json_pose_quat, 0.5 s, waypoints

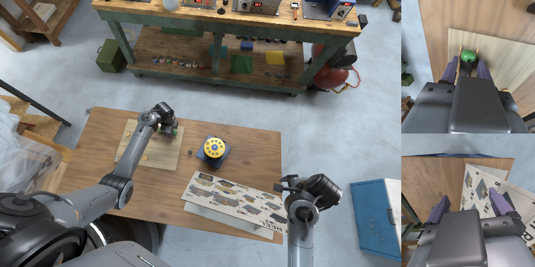R 401 -245 198, 0 0 -100, -86 -51 0, 94. L 459 340 41, 0 0 -100, -95 -32 0, 47. Base. Camera 210 27 912, 33 18 -93, 47 -88 0
{"right": {"position": [0.401, -0.245, 0.198], "rotation": [0.000, -0.870, 0.492, 0.001], "gripper": 0.094}, "left": {"position": [0.459, 0.340, 0.041], "rotation": [0.000, -0.814, 0.582, 0.001], "gripper": 0.047}, "base": [0.000, 0.000, 0.000]}

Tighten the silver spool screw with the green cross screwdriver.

{"left": {"position": [0.459, 0.340, 0.026]}}
